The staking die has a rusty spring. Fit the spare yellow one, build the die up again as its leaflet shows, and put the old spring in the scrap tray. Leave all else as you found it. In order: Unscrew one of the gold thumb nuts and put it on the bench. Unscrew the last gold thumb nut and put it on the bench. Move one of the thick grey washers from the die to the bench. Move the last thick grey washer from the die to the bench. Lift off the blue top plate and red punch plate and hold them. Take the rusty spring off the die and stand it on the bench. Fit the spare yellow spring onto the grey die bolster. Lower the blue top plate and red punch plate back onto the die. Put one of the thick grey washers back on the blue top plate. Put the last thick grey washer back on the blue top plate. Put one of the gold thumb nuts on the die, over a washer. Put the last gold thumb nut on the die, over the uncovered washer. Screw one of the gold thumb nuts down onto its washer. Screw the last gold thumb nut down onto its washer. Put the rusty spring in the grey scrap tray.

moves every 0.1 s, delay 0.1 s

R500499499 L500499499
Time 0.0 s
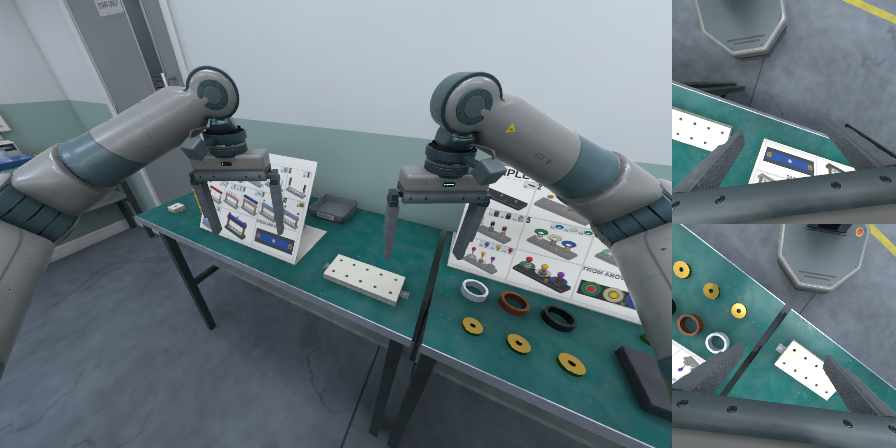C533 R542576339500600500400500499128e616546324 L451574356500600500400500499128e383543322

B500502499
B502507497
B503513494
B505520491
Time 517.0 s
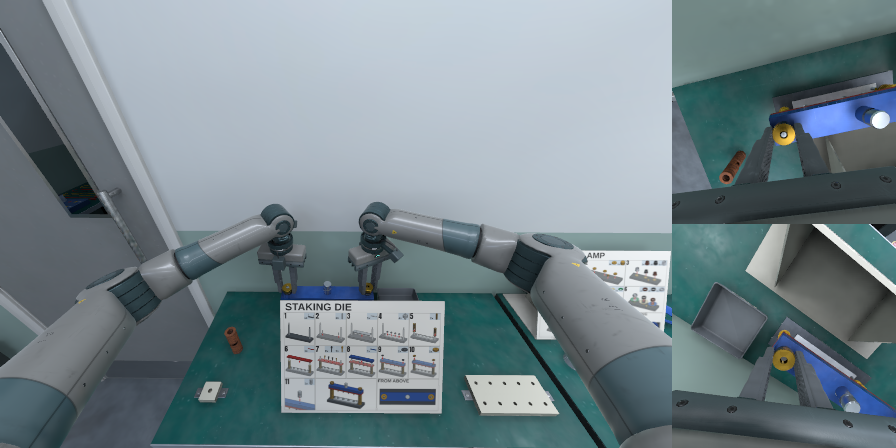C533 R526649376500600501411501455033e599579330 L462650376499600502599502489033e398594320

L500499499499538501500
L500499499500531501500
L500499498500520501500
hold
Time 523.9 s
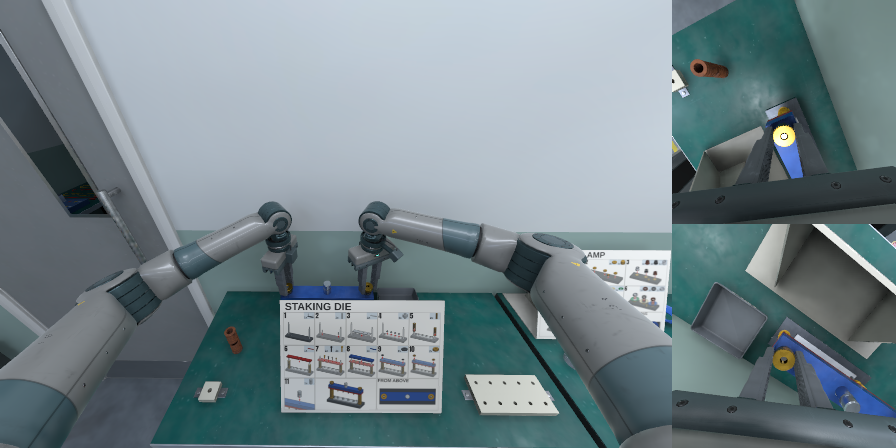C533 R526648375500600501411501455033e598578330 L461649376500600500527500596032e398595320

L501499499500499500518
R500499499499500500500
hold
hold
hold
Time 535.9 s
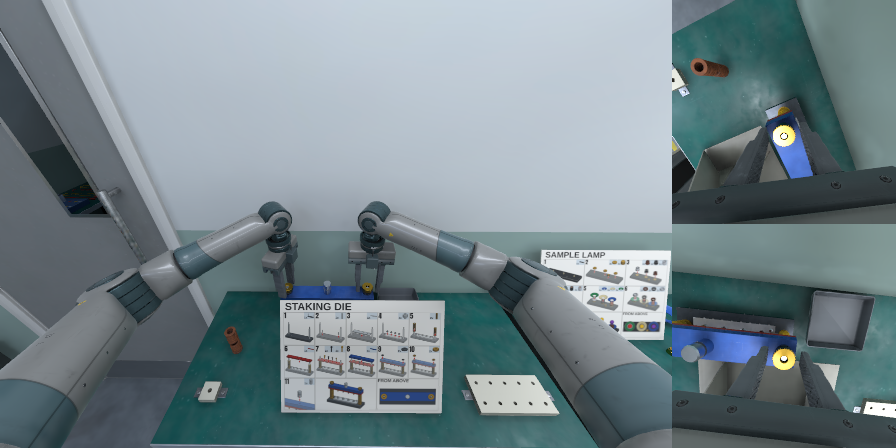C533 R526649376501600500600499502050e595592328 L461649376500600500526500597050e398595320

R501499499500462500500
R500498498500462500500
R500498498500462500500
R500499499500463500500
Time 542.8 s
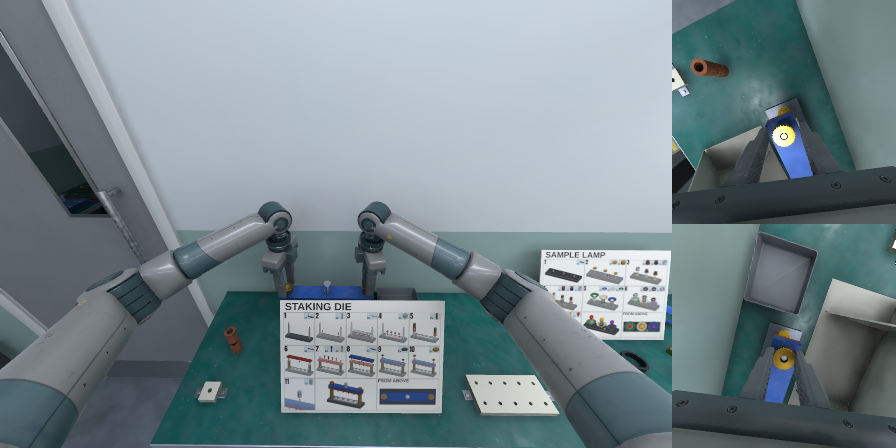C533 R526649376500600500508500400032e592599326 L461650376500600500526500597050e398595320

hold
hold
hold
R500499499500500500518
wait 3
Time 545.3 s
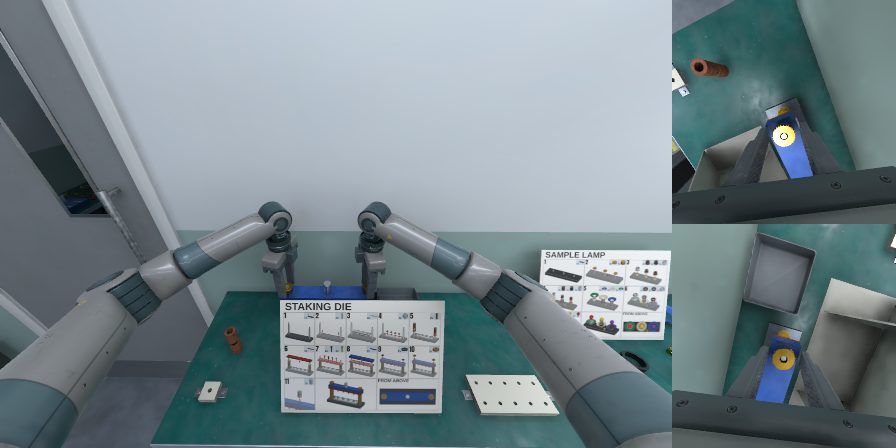C533 R526649376501600500520499402050e592599326 L461649376500600500526500597050e398595320

R500498500500463500500
R500499499500462500500
R500499499500462500500
R500499499500462500500
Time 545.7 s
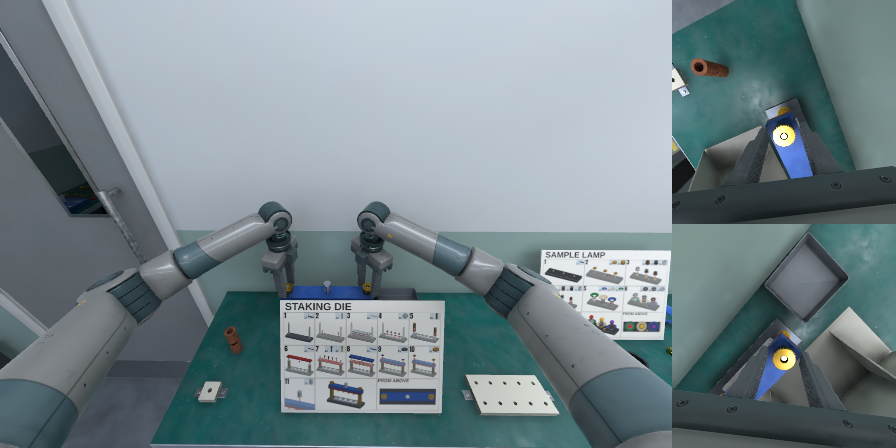C533 R526649376501600500566499425050e594595327 L461649376500600500526500597050e398595320

R500498499500463500500
R501499499500463500500
R501499499500463500500
R501499498500463500500
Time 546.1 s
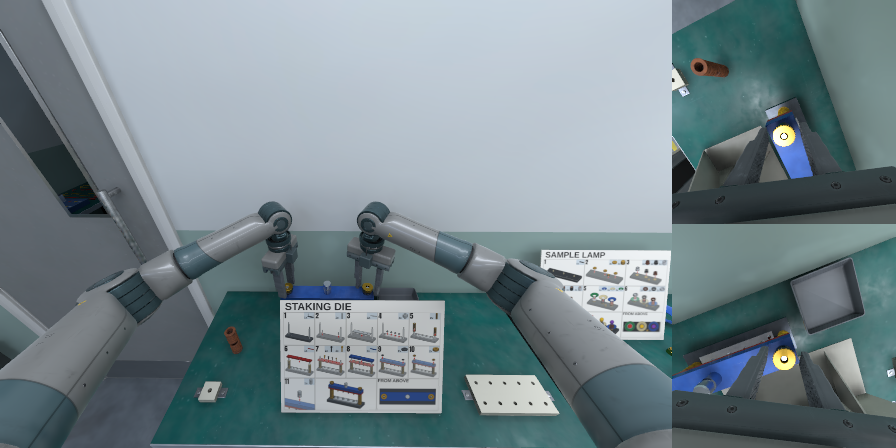C533 R526649376501600500593499463050e595593328 L461649376500600500526500597050e398595320

R500499498500463501500
R499499499500462501500
R500499499500462500500
R500498499500462500500
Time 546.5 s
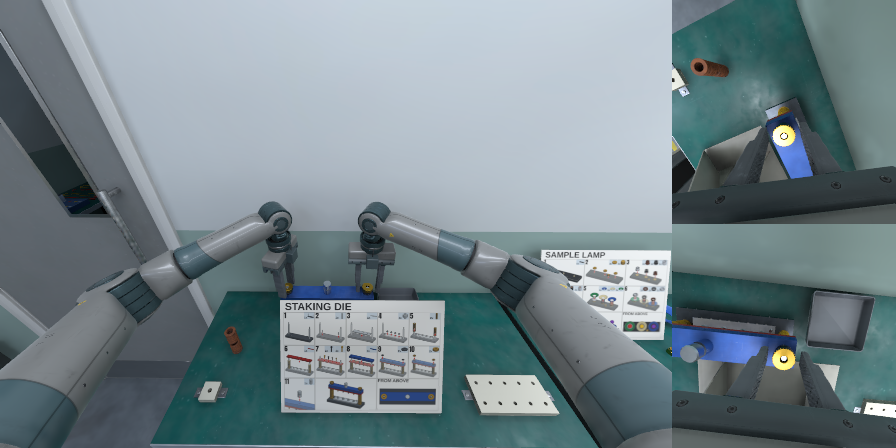C533 R526649376501600500600499508050e596590328 L461649376500600500526500597050e398595320

R500498499500463500500
R500499498500463500500
R500499498500463500500
R500499499500463500500
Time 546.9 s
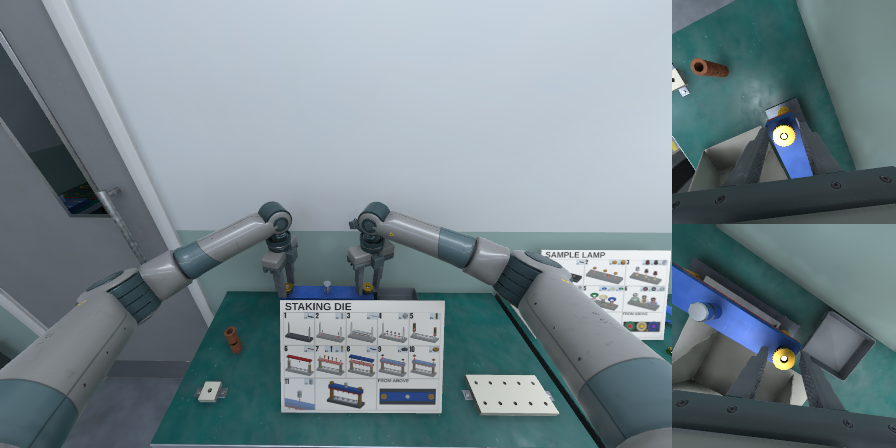C533 R526649376501600501585499552050e597588329 L461649376500600500526500597050e398595320

R500499499500462500500
R500499499500462500500
R501499499500462500500
R501499499500463500500
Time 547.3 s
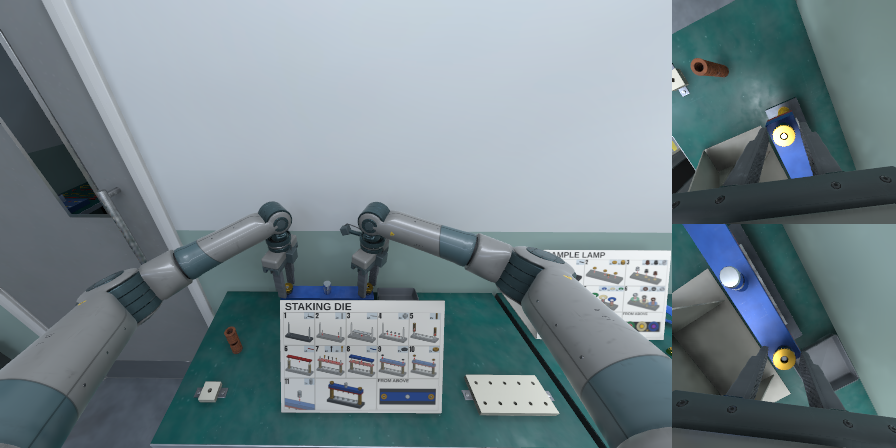C533 R526649376501600501558499582050e597586329 L461649376500600500526500597050e398595320

R500499499500463500500
R500499499500463500500
R500499499500469500500
R500499499500482500500
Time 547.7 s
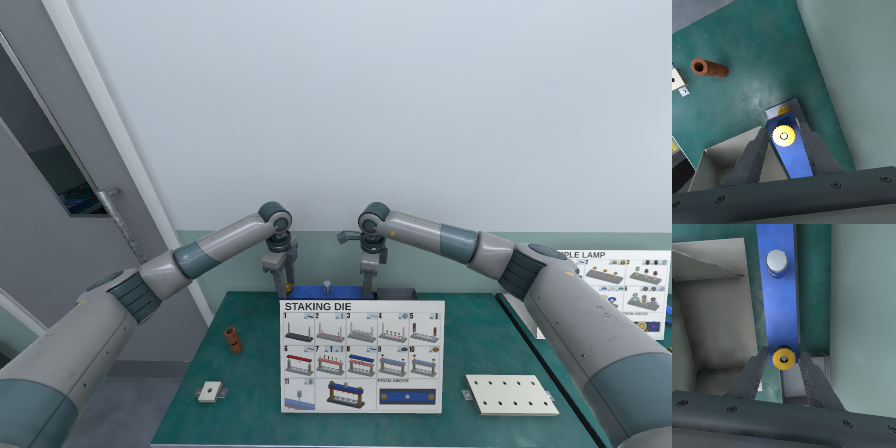C533 R526649376500600501511499599050e598584329 L461649376500600500526500597050e398595320

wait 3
R500499499500500500500
hold
hold
R500499498500500500495
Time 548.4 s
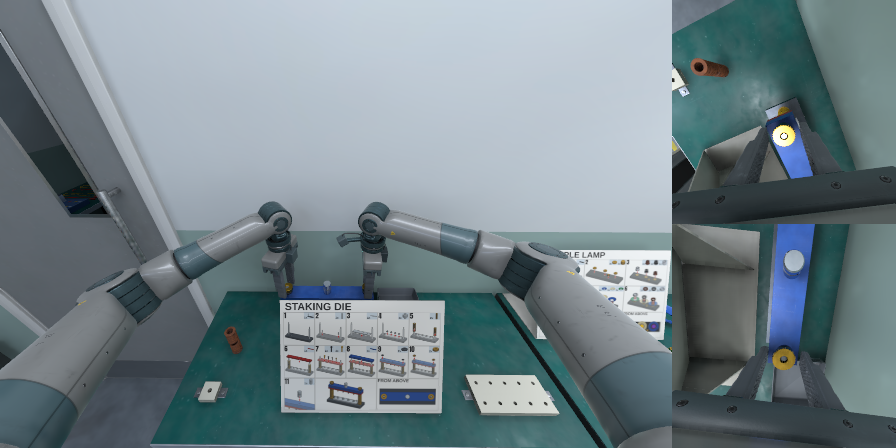C533 R526649376500600501505499600050e598583329 L461649376500600500526500597050e398595320

hold
R500499498500500500495
R500499499
R500499499500500500495
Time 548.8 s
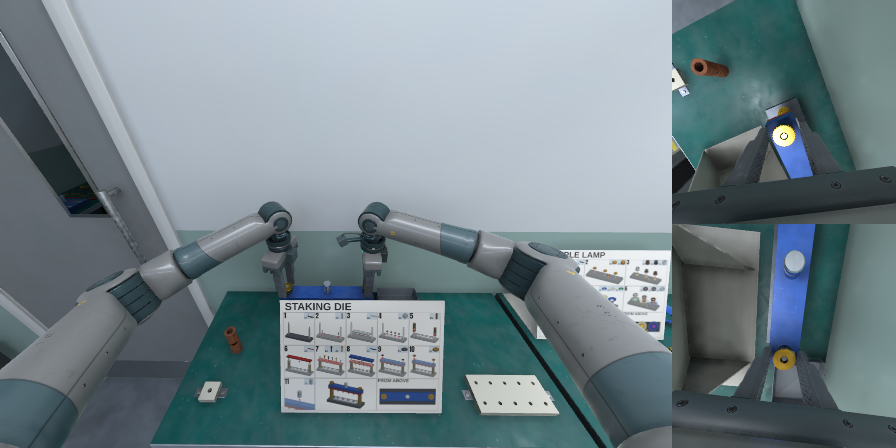C533 R526649376500600501505499600040e598583329 L461649376500600500526500597050e398595320

hold
R500499499500500500495
hold
R500499499500500500495
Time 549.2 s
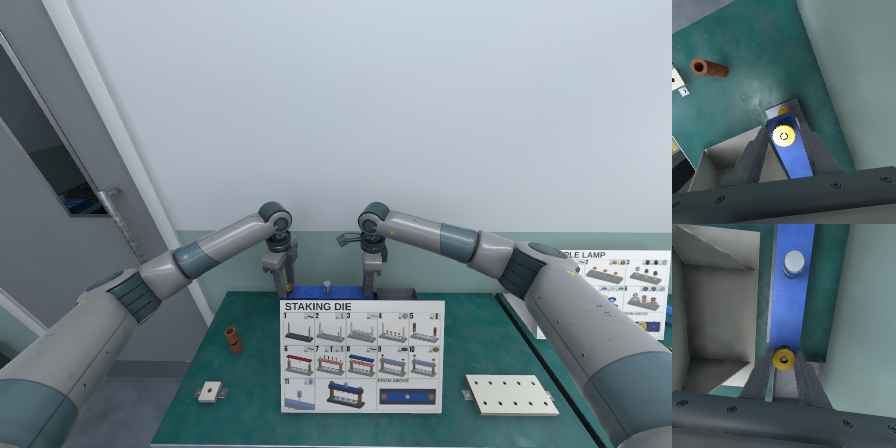C533 R526649376500600501505499600033e597583329 L461649376500600500526500597050e398595320

hold
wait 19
R500499499500509500500
R500499499500525500500
R500499499500539500500
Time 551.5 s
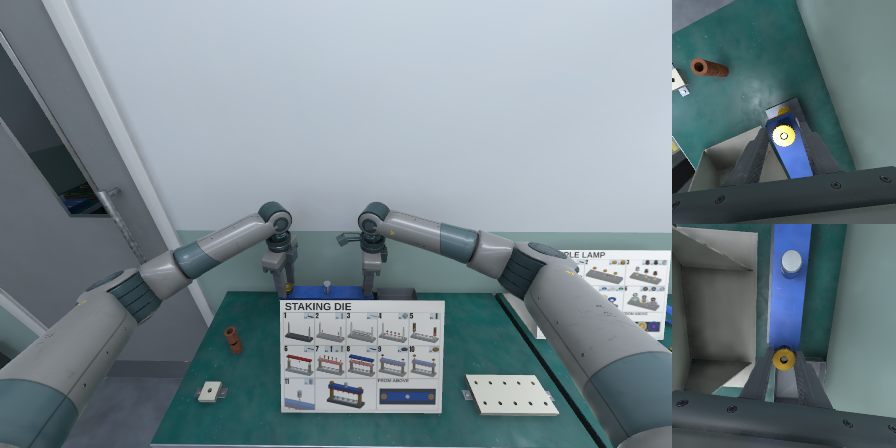C533 R526649376500600500516500599032e597584330 L461649376500600500526500597050e398595320

R501499499501546500500
R501499499501548500500
R501499499500548500500
R501499499501548500500
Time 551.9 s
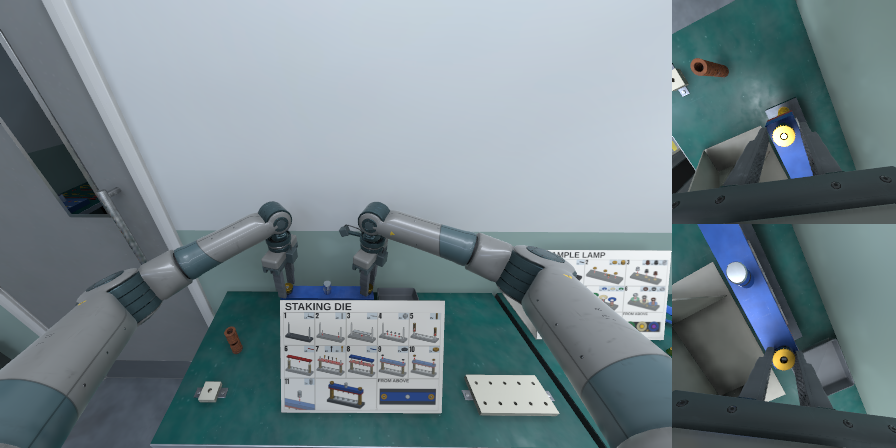C533 R526649376500600500567500574032e597586329 L461650376500600500526500597050e398595320

R500499499501548500500
R500499499501549500500
R500499499500549500500
R501499499500549500500
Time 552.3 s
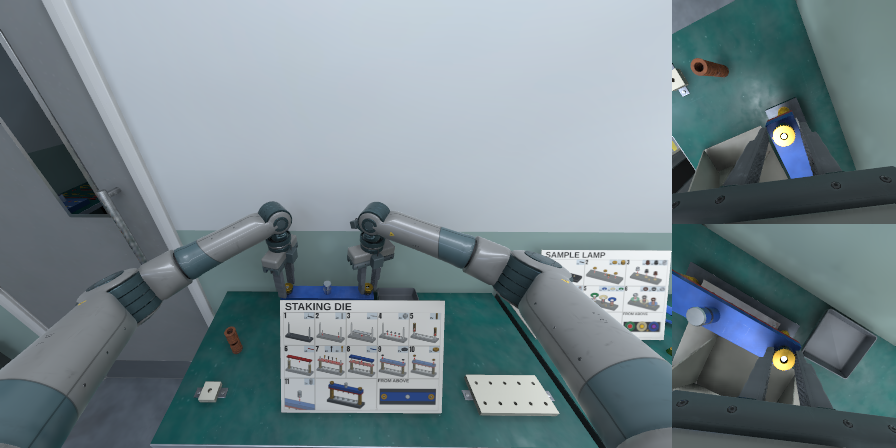C533 R526649376501600500597499523032e596589328 L461649376500600500526500597050e398595320

R501499499501548500500
R501499499501548500500
R501499499500548500500
R500499498500549500500
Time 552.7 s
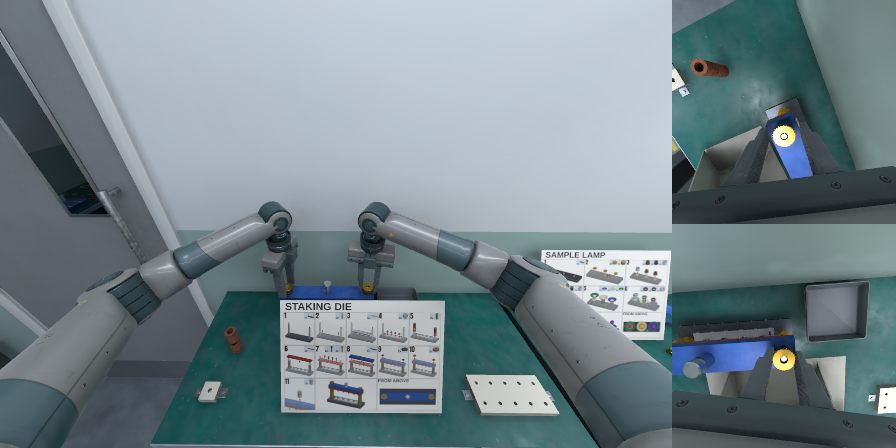C533 R526649376501600500593499464032e596592328 L461649376500600500526500597050e398595320

R500499498501549500500
R500499498501548500500
R500499498500548500500
R500498498500548500500
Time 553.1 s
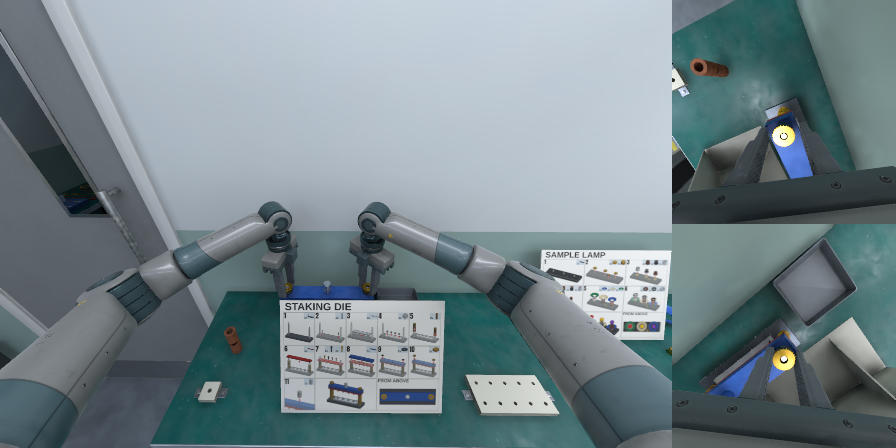C533 R526649376501600500557500418032e594595327 L461650376500600500526500597050e398595320

R500498499500549500500
R500498499500549500500
R500498499501540500500
R500498499501523500500
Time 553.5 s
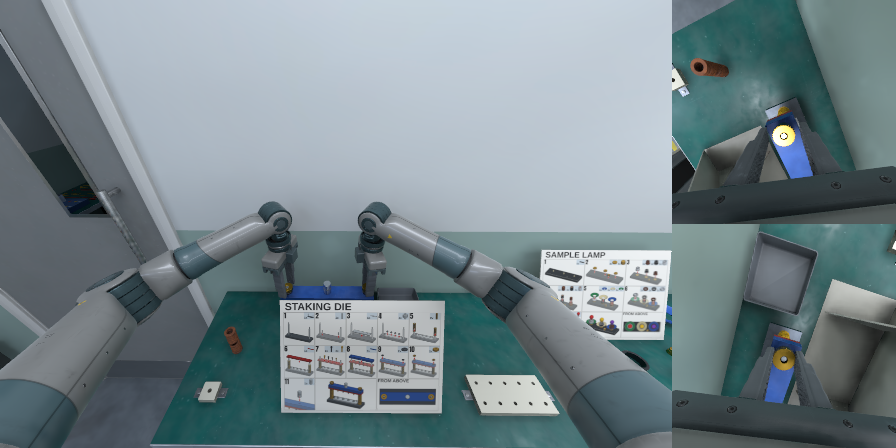C533 R526649376500600500503500400032e593599326 L461649376500600500526500597050e398595320

R500498499500509500500
hold
hold
hold
R500499499500500500518
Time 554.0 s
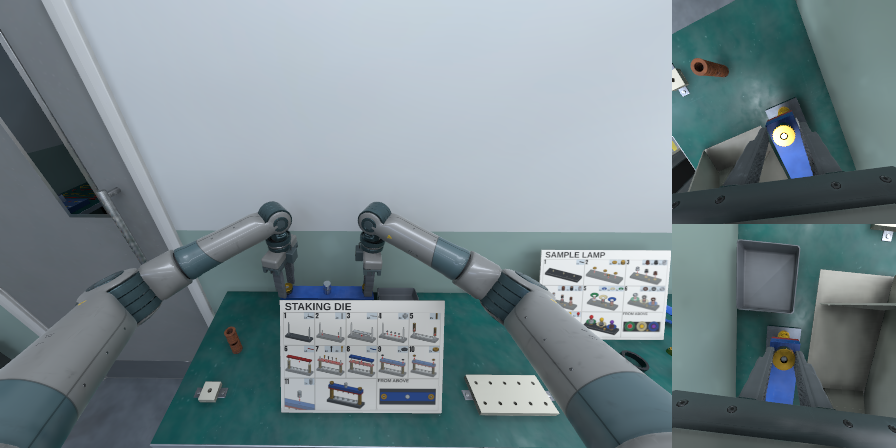C533 R526649376500600499495499400032e593599326 L461649376500600500526500597050e398595320

hold
hold
hold
hold
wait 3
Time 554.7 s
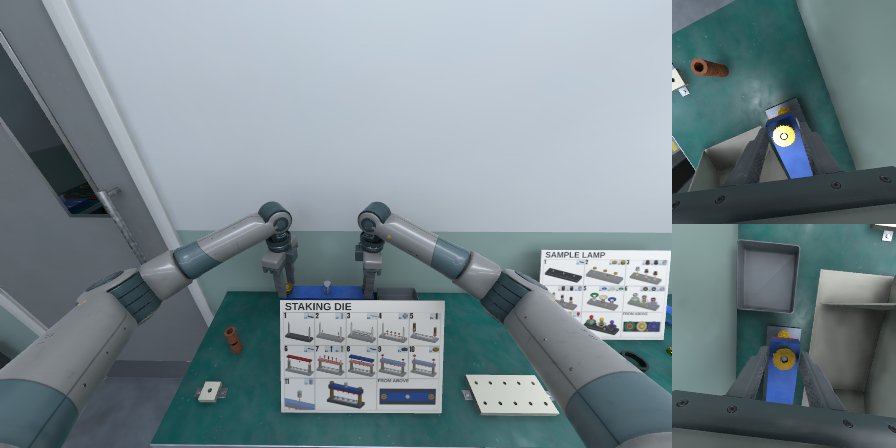C533 R526649376500600499495499400050e592599326 L461649376500600500526500597050e398595320

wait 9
R500499499500493500500
R500499498500481500500
R500499498500470500500
R501498499500464500500
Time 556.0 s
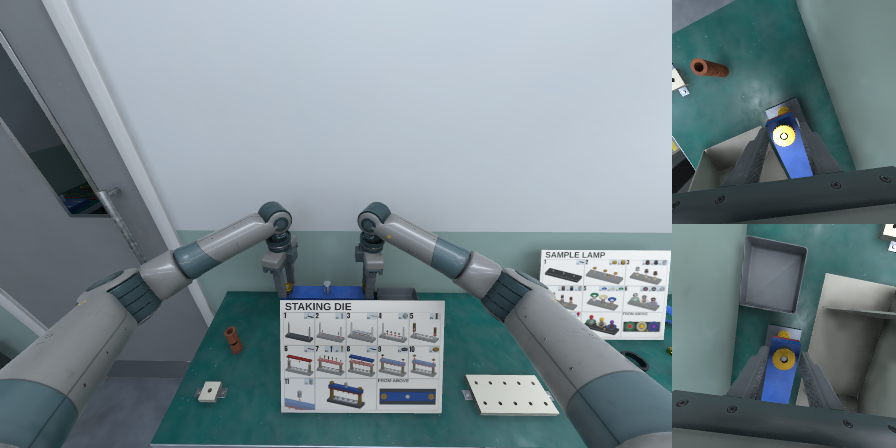C533 R526650376501600499509499400050e593599326 L461649376500600500526500597050e398595320

R501499499500463500500
R501499499500463500500
R500499499500462500500
R500498499500462500500
